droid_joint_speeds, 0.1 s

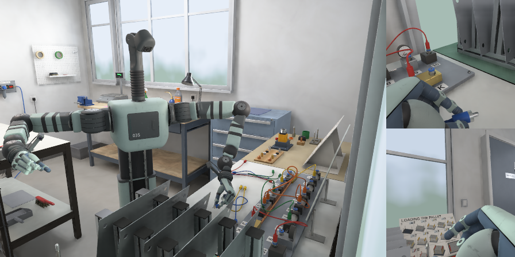R joints 90 114 82 121 -3 -14 -43, 447 -389 318, 56 72 -41, 81 -37 46, 17, tips 12 19 104, 13 60 105, 6 36 62, -8 34 55. L joints 107 62 20 120 -23 22 -39, 464 208 57, 18 -66 -73, -97 -24 -2, 2, tips 13 -28 105, 16 -48 107, 5 -37 53, -8 -34 48. Torso joints 790. Base. Camera 1314 -287 632, -88 40 -25, 41 91 -1

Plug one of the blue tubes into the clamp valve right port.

[0.00, -0.02, -0.01, -0.02, 0.00, 0.00, 0.00, 0.79, 0.000, 0.000, 0.000, 0.000, 0.000, 0.000, 0.000, 0.000, 0.000, 0.000, 0.000, 0.000, 1.01, 0.87, -0.38, 0.39, 0.32, -0.26, -0.57, 1.00, 0.000, 0.000, 0.000, 0.000, 0.000, 0.000, 0.000, 0.000, 0.000, 0.000, 0.000, 0.000, 0.001, 0.000, 0.000, 0.00]
